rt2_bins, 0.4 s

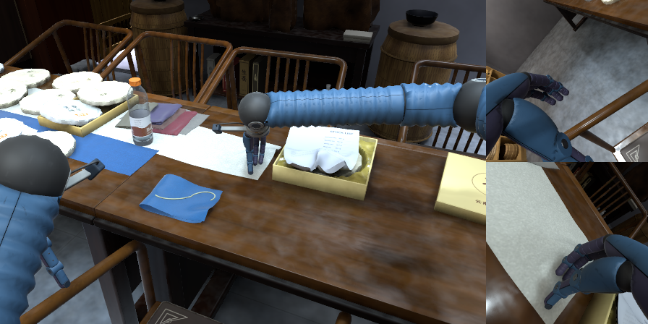R 660 -716 16, -1 5 -100, 30 -95 -5, 32, tips 15 18 144, 23 65 142, 6 65 142, -11 66 138. L 776 -96 181, 0 0 -100, -100 0 0, 116, tips 15 27 139, 23 -111 142, 6 -111 142, -11 -111 137. Camera 312 160 652, 33 -77 -55, -92 -39 0

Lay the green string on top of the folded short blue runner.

0 130 129 172 125 128 144 136 128 118 127 128 138 128 128 138 128 128 138 128 128 128 128 128 128 128 0 128 128 128 128 128 128 128 128 128 128 128 128
